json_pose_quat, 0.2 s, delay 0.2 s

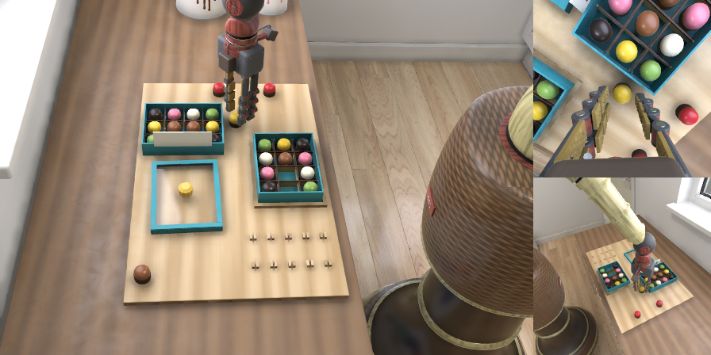R 609 -214 836, 0 0 -100, 72 -69 0, 38. Base. Camera 572 798 1722, -3 -68 -74, -100 -4 7
{"arm": {"position": [0.609, -0.214, 0.836], "rotation": [0.000, -0.919, -0.394, 0.001], "gripper": 0.038}, "base": [0.000, 0.000, 0.000]}

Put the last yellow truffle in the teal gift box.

{"arm": {"position": [0.609, -0.215, 0.828], "rotation": [0.000, -0.919, -0.394, 0.000]}}
